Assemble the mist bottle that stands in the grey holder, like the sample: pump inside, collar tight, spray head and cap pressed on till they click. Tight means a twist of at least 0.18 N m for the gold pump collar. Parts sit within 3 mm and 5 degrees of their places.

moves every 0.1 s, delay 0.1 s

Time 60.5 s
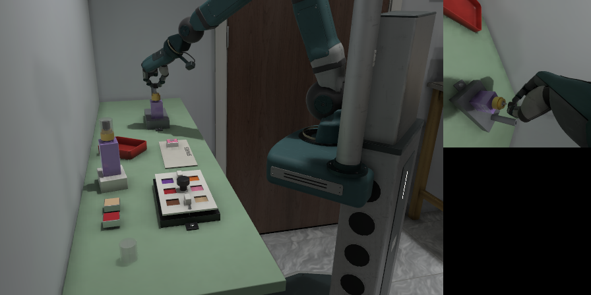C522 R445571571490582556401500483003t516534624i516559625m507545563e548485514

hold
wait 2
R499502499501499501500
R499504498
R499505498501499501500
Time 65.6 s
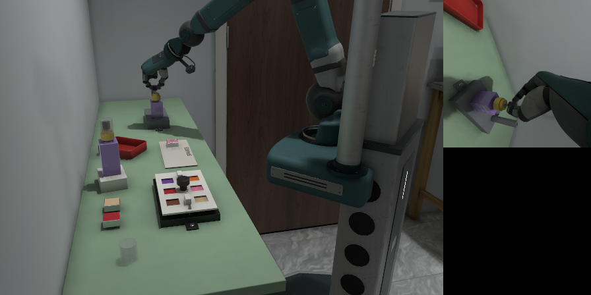C522 R444572571488581557402499482003t517534624i516559625m507545563e547485514

hold
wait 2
R500500500501499500500
hold
R500501500502498499500
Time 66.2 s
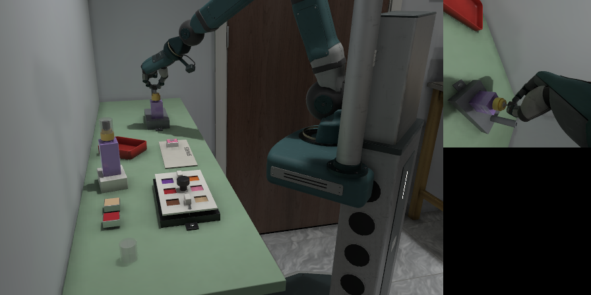C522 R444572571488581558402499481003t517534624i516559625m507545563e548485514

R500501500502498499500
R500501500502498500500
R500501500502498500500
R500500500502498500500
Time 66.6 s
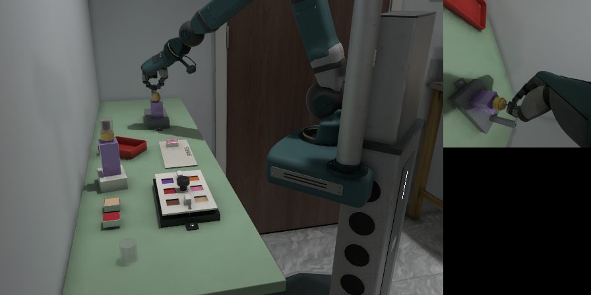C522 R444572571487579560402500479003t517534624i516559625m507545563e547485514

R500501500502498500500
R500501499502498500500
R500502499502498499500t500511496i502490497
R500503500
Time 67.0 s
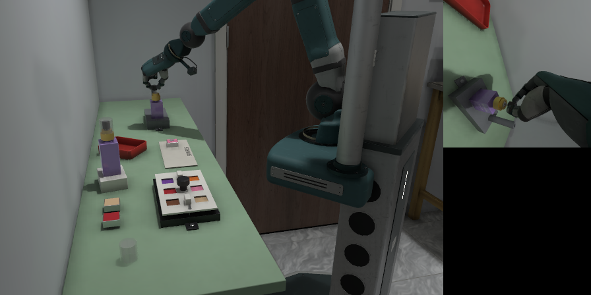C522 R444572571486577562403501476003t517534624i516559625m507545563e547485514

R500505500
hold
R500503500500500500500
hold
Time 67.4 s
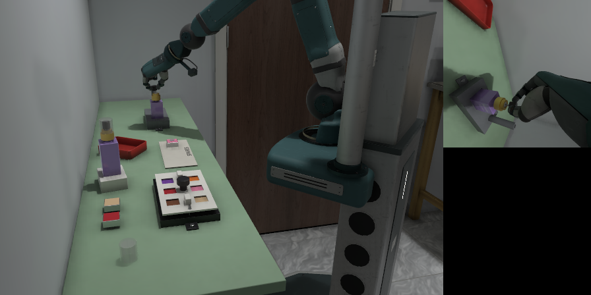C522 R444573571485577563403502475002t514536623i516560625m507545563e547485514

hold
R500501500
R500499500
R500498500
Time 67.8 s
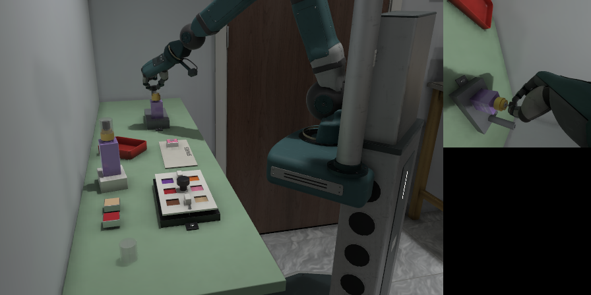C522 R444573571485577563403502475002t514536623i516560625m507545563e547485514

R500497500t503510497i501488496
R500497500
hold
hold
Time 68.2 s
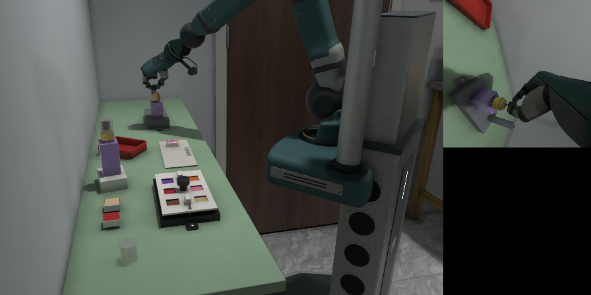C522 R444572571486577562403502475003t516535623i516560625m507545563e548485514

hold
hold
hold
R500500501499501501500
R500500501499502501500
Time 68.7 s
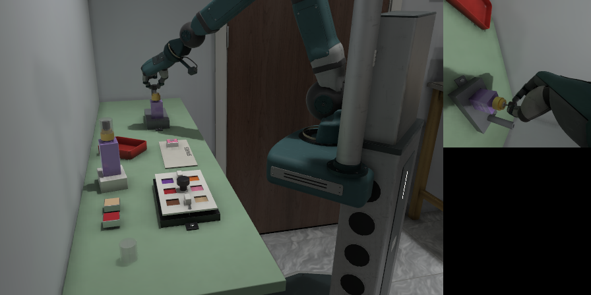C522 R444572571485577562403502475003t517535623i516560625m507545563e548485514

R501500500498502502500
hold
R501500500499502501500
R500501501498502501500
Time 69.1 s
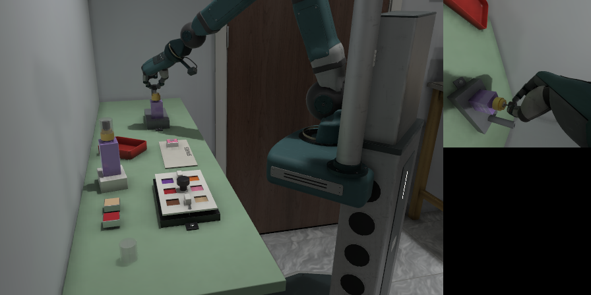C522 R444572571485578561403499478003t517535623i516560625m507545563e548485514

R500501501498502501500
R501501500499501501500
R501501500499501501500
R500503500
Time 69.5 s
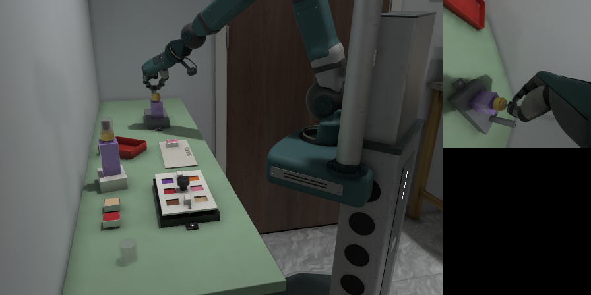C522 R445572571486579560402497480003t517535623i516560625m507545563e548485514

R500504500
hold
R500503500500500500500
hold
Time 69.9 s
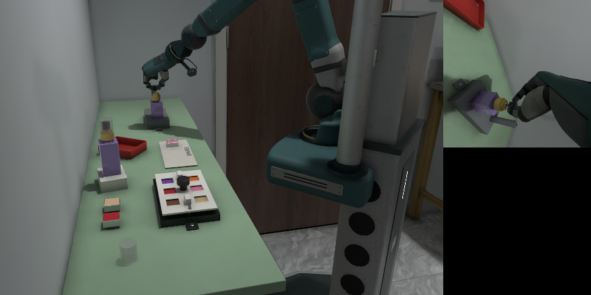C522 R445573571485579560402497481003t516535623i516560625m507545563e548485514

hold
R500501500
R500499500
R500497501
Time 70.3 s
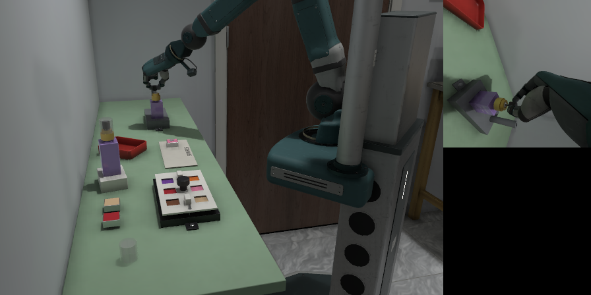C522 R445573571485579560402497481003t516535623i516560625m507545563e548485514

R499496501t501510497
hold
hold
hold
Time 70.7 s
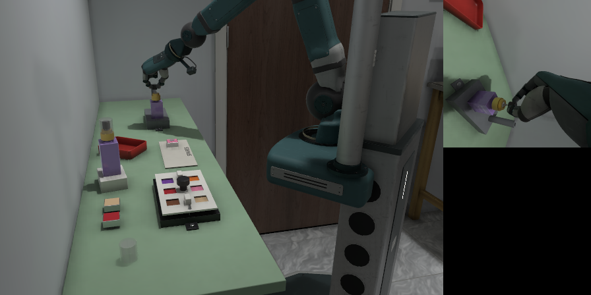C522 R444572571486579560402497481003t516535624i516560625m507545563e548485514

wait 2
R502500498
R504501497
R503502498
R501503499
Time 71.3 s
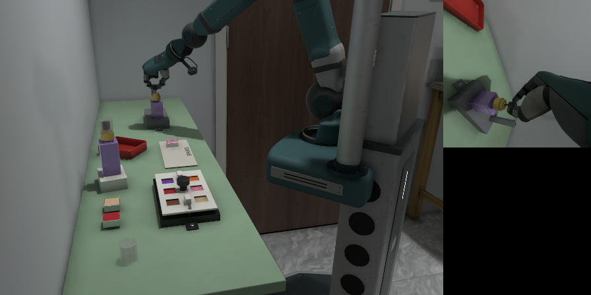C522 R445572570485579559402497480003t516535624i516560625m507545563e549485513

R500504500
R500504500
hold
hold
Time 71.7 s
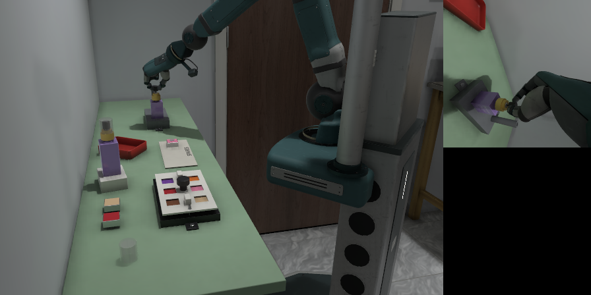C522 R445573570485579560402497480003t516535623i516560625m507545563e548485513

hold
Rt500513496i502485495
R500502501i503485494
R500503501t501514495i503484494
R500504501
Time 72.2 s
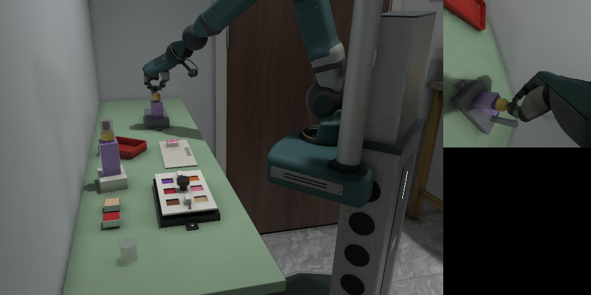C522 R445573570485579560402497480002t515535623i516559625m507545563e548485513

R500505501
R500506501
hold
R500505501
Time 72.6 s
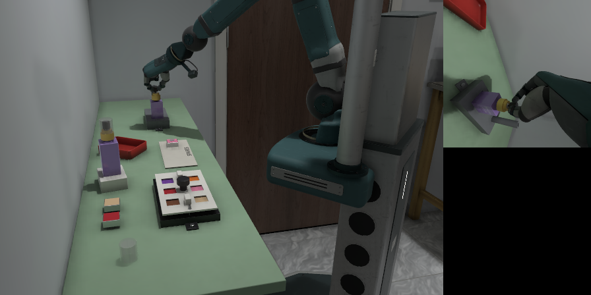C522 R445574570485579560402496480002t513536623i516559625m507545563e548485514

hold
Rt505514496
hold
hold
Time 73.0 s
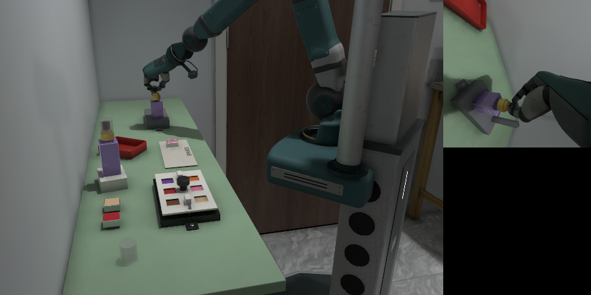C522 R445574570485579560402496480002t513536623i516559625m507545563e548485514

R500503501500499499500t503507498i501492498
R500501500501499499500t499500500i500500501
R500500500t500498500i500502500
R500500500499501500500t500496500i500504500
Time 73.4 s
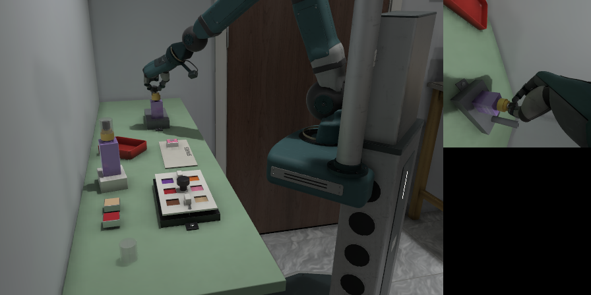C522 R445574570485578560402497480003t513535624i516560625m507545563e548485514

R500499502t501490500i500509499m500500502
R500497503499501500500t501489500i499511499m500497504
Rt501492500i499507500m500498507
Rt501496501m499498508
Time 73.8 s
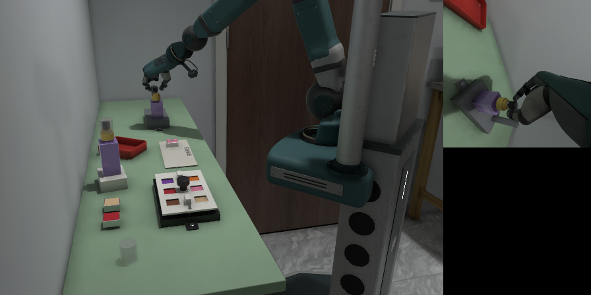C522 R445574571486579560402497481015t514527624i516568625m507544564e548485514

Rm499500506
Rm500501505
Rt501500500m500501502
Rm500501502
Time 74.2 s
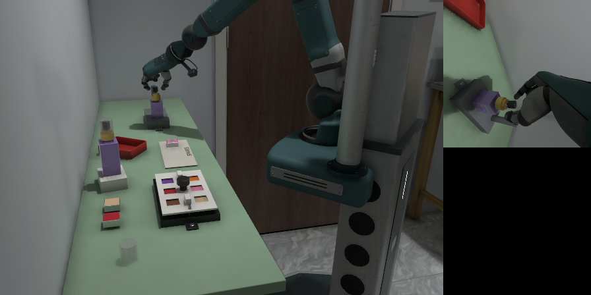C522 R445573571486579559402497481020t514523625i515571625m506543572e548485514

Rt501506500i500496500
R499500501500499498500
R498500502499499496500i500496500
Rt500505500i500496500
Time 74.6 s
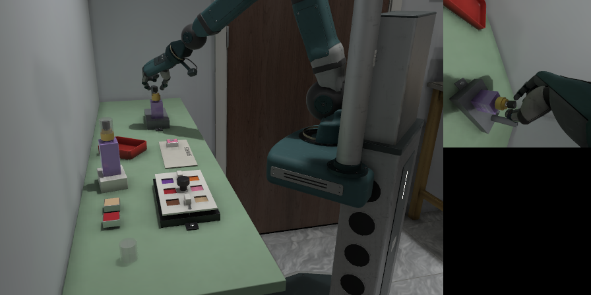C522 R445573571487579559402499480014t515527625i515568625m506543574e548485514

R500500501498501499500t500505500i500496500
Ri500496500
Rt500505500i500495500
Rt499505500
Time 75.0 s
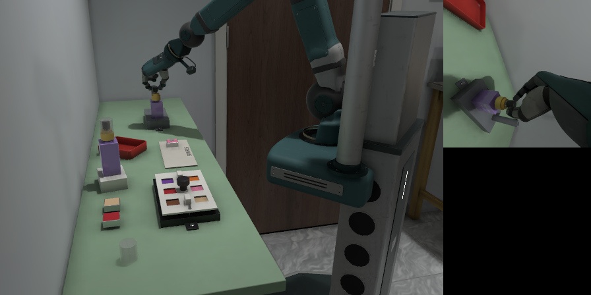C522 R445573571489581558402500481007t516532625i516564625m506544574e547485514

R500501500t499503500i500495500
Rt500503499i500497499
Rt501508497i501492497m500500498
Rt502514495i502488496m500500497
Rt503522491i504480492
R500501500t504528488i505475489m500500497
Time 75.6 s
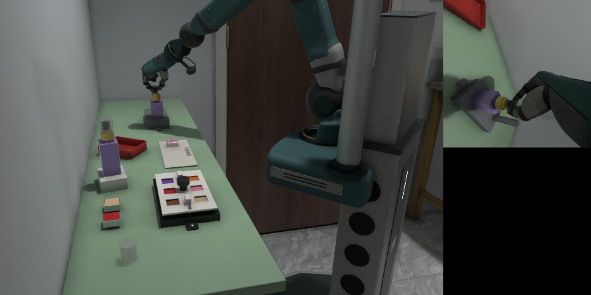C522 R445573571489581558402500481003t515534624i515561625m506544573e547485514

R500503500i504474488m500500497
R500504500m500500497
R500505500i505474488m500500497
R500507500m500500497
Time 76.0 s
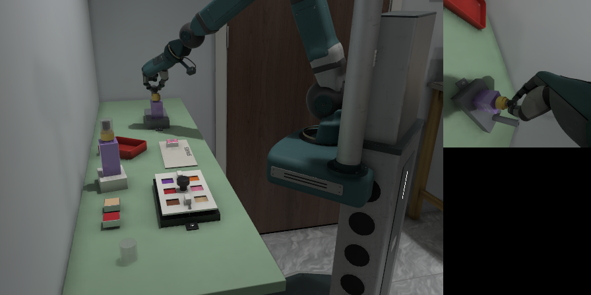C522 R445574571489581558402500481002t514536624i518561625m506544569e547485514

R500507500
Rt509526489m500500497
R500506501
hold
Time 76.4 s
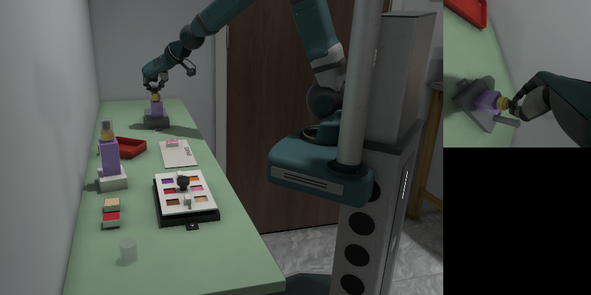C522 R445575571488581558402500481002t511536624i516561625m506544566e546486515

R500502500i505475489m500501498
R500499500
R500497500
R500495500
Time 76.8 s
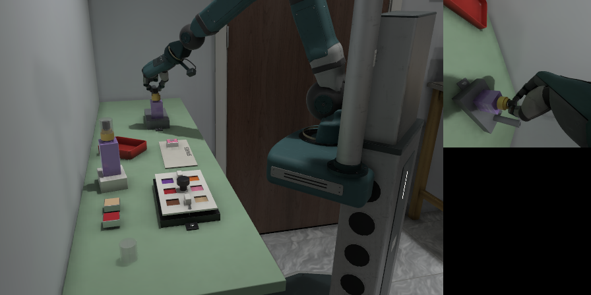C522 R445574571489581558402500481002t514536624i516560625m506545563e547486514

R500495500
hold
hold
hold
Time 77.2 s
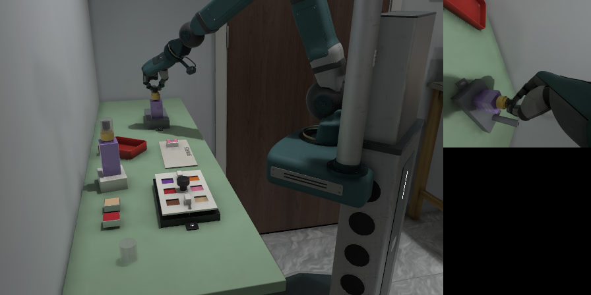C522 R445573571489581558402500481003t517535624i516560625m506545563e547485514

R500501500501499500500t502517494i503484495
R500502500t500503499i500497499
R500502500t500498500i500502500
R500501501499501500500t500496500i500503500
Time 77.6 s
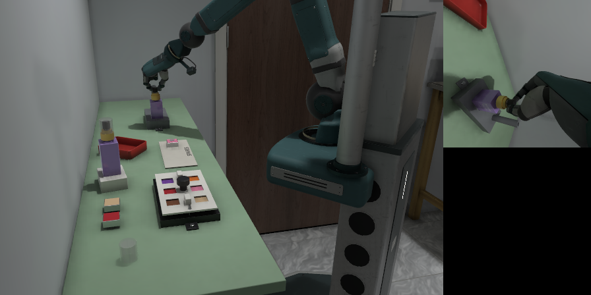C522 R445574571489580559402500480003t518535624i516561625m506545563e547485514

Rt500490500i500508500m500500502
Rt499488500i500511500m500501504
Rt498491500i499506500m500499506
Rt498496500i500502500m500500506
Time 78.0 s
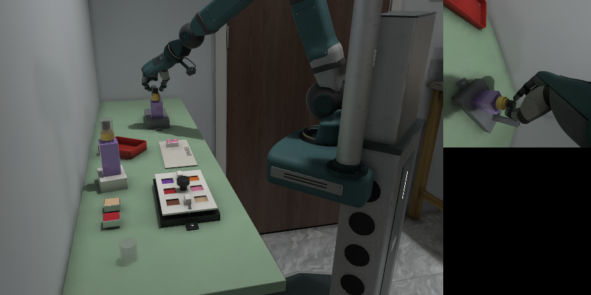C522 R445574571489581558402500481016t517526624i515569625m506545565e547486515

R500499499t499495500i500504500m500499505
R501496495t499491500i500509500m500499504
R501492489500498500500m500499504
R503491476500496500500
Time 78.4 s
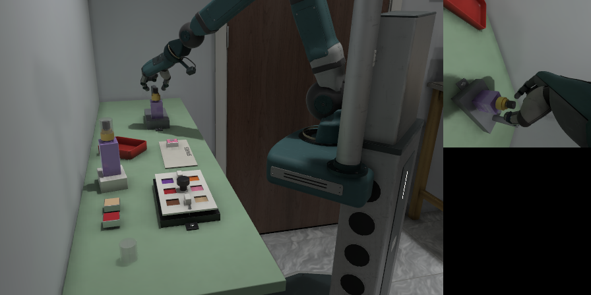C522 R445573571489581558402500481026t515519625i515575625m506544572e547485514

R504492462500493500500
R505495452500491500500
R505497446500490500500
R505499443499489500500
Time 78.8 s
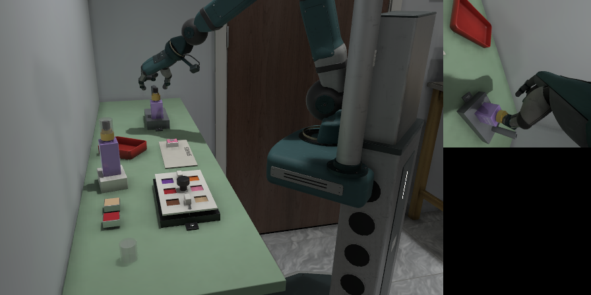C522 R446570557484580557404500472033t515514624i515580625m506543574e554483509

R505500442499489500500
R505501443499488500500
R505502442499488500500
R505503442499487499500
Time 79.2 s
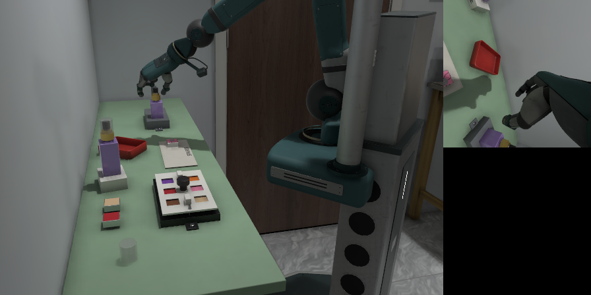C522 R449570535475581554409500458034t515514624i515580625m506543574e561482504

R505503441499487499500
R505504441499487500500
R505504441499487500500
R505505441499486500500
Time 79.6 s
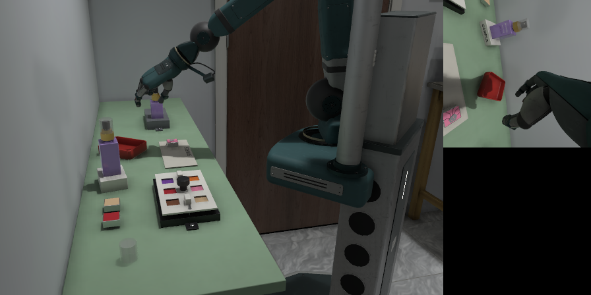C522 R451571512466581548418500442034t515514624i515580625m506543574e566481502

R505504441499486500500
R506505440499486500500
R506505440499486499500
R506506441499486499500
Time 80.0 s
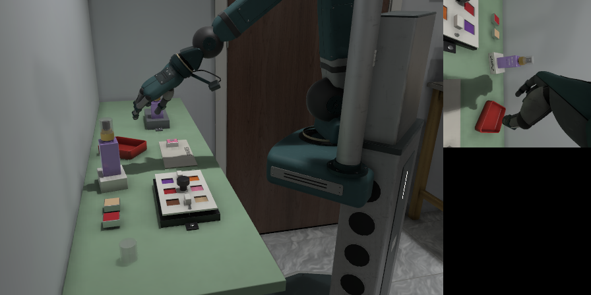C522 R453573489457581540431500428034t515513624i515580625m506543574e567481502

R506506441499486500500
R507506440499486500500
R506506440499487500500
R506506441499487500500
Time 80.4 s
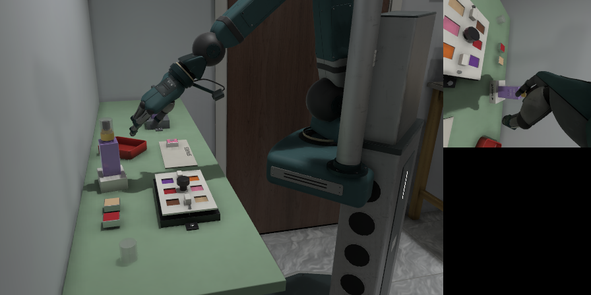C522 R455575466451581532446500416034t515513624i515580625m506543574e563482500

R506507441499488500500
R507507441499488500500
R507508441500488499500
R507508441500489499500
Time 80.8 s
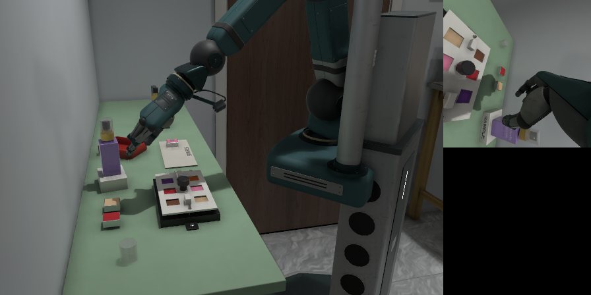C522 R457578443446581523461500408034t515513624i515580625m506543574e556483494

R507508441499489500500
R507509441499490500500
R507509442499490500500
R507510442499491500500
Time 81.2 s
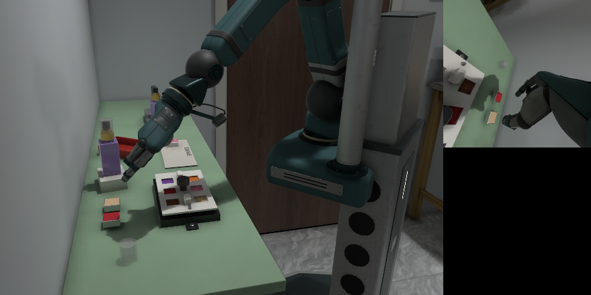C522 R459581420444582515475500403034t515513624i515580625m506543574e549486486

R507511443499491500500
R506512447500492500500
R505513453499493500500
R505512466499495500500
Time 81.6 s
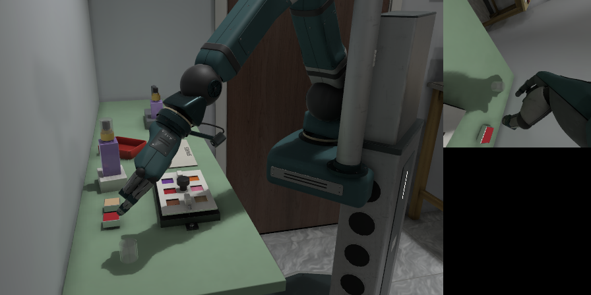C522 R461586398443582508487501401034t515513624i515580625m506543574e543491474

R504510480
R503505491
R502502496
hold
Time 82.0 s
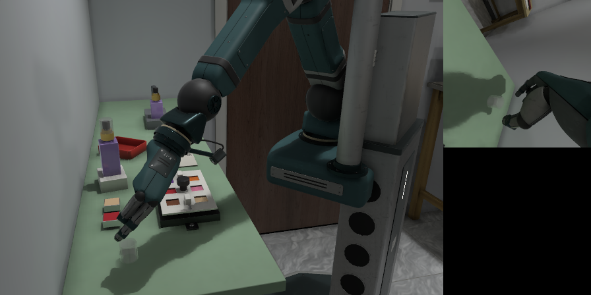C522 R462590388443582505491500400034t515513624i515580625m506543574e540494468

hold
hold
R500505501t500502500
R500512501t501508499i501494500m500500499
R500520501t500503500i500497500m499500500
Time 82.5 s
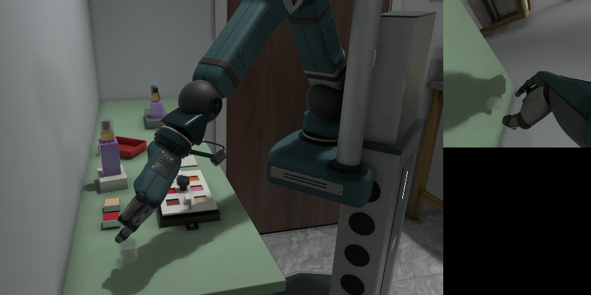C522 R462591388443582505492500400033t515514624i515580625m506543574e539495468

R500523501t501509499i501492499m500500499
R500520501t500498500i499500500m500500501
R500513500i500501500
R501506500
